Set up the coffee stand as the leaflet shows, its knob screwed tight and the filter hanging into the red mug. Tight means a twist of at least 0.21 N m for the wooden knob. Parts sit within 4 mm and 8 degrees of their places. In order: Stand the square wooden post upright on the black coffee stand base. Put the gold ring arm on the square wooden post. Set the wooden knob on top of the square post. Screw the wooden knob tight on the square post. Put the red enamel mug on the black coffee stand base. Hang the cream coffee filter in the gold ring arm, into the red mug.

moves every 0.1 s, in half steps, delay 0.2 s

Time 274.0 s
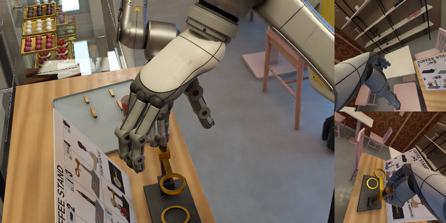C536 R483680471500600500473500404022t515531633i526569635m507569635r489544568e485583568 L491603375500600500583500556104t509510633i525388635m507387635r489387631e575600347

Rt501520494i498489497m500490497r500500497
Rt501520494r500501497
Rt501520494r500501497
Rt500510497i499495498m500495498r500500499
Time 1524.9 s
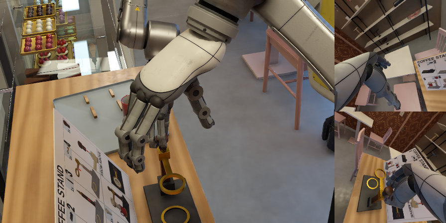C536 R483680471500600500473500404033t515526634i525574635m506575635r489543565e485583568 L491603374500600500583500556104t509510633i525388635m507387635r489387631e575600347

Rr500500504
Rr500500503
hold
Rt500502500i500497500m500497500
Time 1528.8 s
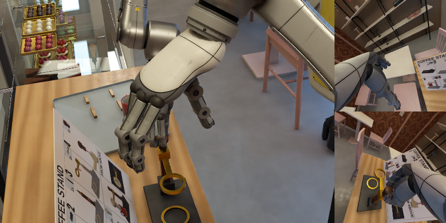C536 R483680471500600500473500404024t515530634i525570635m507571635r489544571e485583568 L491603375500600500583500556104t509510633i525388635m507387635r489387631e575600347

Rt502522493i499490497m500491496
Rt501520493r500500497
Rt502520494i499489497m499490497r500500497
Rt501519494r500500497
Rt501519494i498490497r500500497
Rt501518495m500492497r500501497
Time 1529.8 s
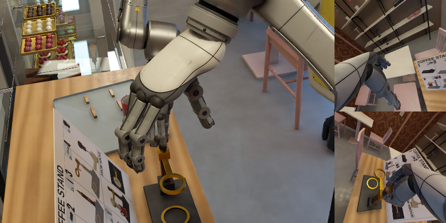C536 R483680471500600500473500404022t515531634i526569635m506569635r489544564e485583568 L491603374500600500583500556104t509510633i525388635m507387635r489387631e575600347

Rt500500499i500501500m500501500
Rt500499500i500501500m500502500
Rt499496500i500505500m500506500
Rt499495501i499506500r500499502
Rr500499504
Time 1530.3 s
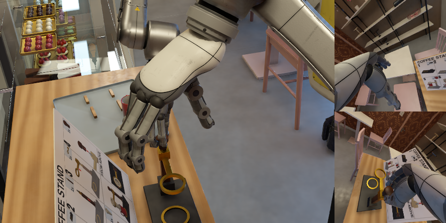C536 R483680471500600500473500404027t515528634i527571635m506572635r489544566e485583568 L491603374500600500583500556104t509510633i525388635m507387635r489387631e575600347

Rt500499500
Rr500500503
hold
hold
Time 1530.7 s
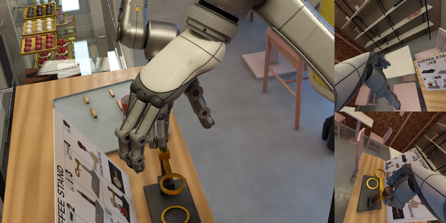C536 R483680471500600500473500404036t514525634i526576635m506577635r489543571e485583568 L491603374500600500583500556104t509510633i525388635m507387635r489387631e575600347

hold
Rt500502500i500497500m500497500
Rt501504500i500495500m500495500
Ri500495500
Rt500503500i500495500m501495500
Rt500503501
hold
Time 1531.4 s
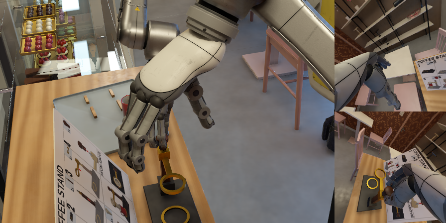C536 R483680471500600500473500404027t515528634i526572635m506572635r489543571e485583568 L491603375500600500583500556104t509510633i525388635m507387635r489387631e575600347

Rt500503499i500498499m500498499
Rt501512496i499494498m499494497r500501498
Rt502518494i499491497m499491496r500500497
Rt501518495r500500497
Rt501520493i498490497m500491496r500500497
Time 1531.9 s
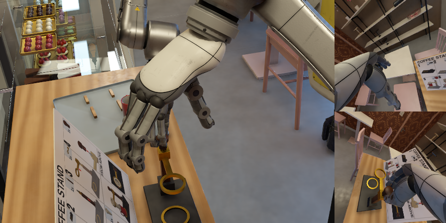C536 R483680471500600500473500404022t515531634i526569635m507569635r489544569e485583568 L491603374500600500583500556104t509510633i525388635m507387635r489387631e575600347

Rt501513496i499494498m500494498r500500497
Rt501513496r500500497
Rt500507498i500497499m500497499r500500499
Rt500501500i500499500m500499500r500500502
Rt500499500i500501500m500501500
hold
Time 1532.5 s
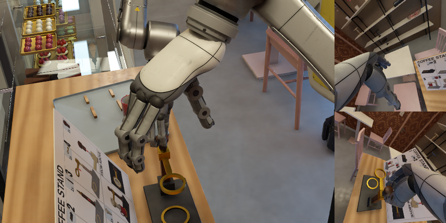C536 R483680471500600500473500404025t515529634i526570635m507570635r489544567e485583568 L491603374500600500583500556104t509510633i525388635m507387635r489387631e575600347

Ri500501500m500501500
Rt500499500i500501500m500501500
Rt499497500i500504500m500504500
Rt499496500
Rt500498500i500504500m500504500r500500501
Rr500500502
Ri500502500m500502500r500500503
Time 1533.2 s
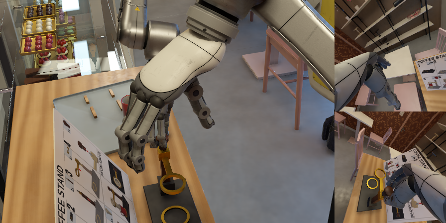C536 R483680471500600500473500404033t514525634i526575635m507575635r489544568e485583568 L491603374500600500583500556104t509510633i525388635m507387635r489387631e575600347

Rt500499500
Rr500500502
hold
Rt500503500i499498500m500497500
Ri499497500m500496500
Ri500497500m500496500
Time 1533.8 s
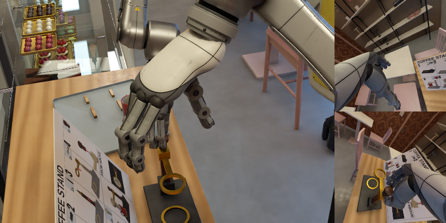C536 R483680471500600500473500404035t514525634i526576635m507576635r489543571e485583568 L491603374500600500583500556104t509510633i525388635m507387635r489387631e575600347

Rt500503500i500497500m500496500
Ri500497500m500496500
Rt500503500i500497500
Rt500499500i500501500m499500500
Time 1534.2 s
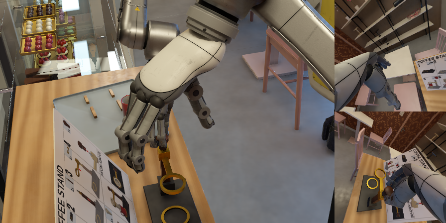C536 R483680471500600500473500404027t515529634i525572635m507571635r489543571e485583568 L491603375500600500583500556104t509510633i525388635m507387635r489387631e575600347

Rt500506499i500499500m500497499r500500499
Rt501510498i499497499m500496498r500500497
Rt501510498
Rt501511498i499496499m500494498r500500497
Rt501513497i500495499m500493498r500500497
Rt501515496i500494498m500492497r500500497
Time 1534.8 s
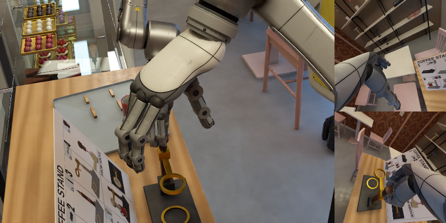C536 R483680471500600500473500404023t515531634i525570635m507570635r489544568e485583568 L491603375500600500583500556104t509510633i525388635m507387635r489387631e575600347

Rt501515496r500500497
Rt501515496i499493499m499491497r500501497
Rt500508498i499497500m500496499r500500499
Rt500499500i500501500m500500501r500500502
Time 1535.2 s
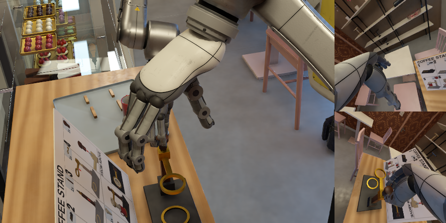C536 R483680471500600500473500404022t515531634i526569634m507569635r489544564e485583568 L491603375500600500583500556104t509510633i525388635m507387635r489387631e575600347

Rm500501500
Ri500501500m500501500
Rt500500499i500501500m500501499
Rt500499500i500502500m500502500
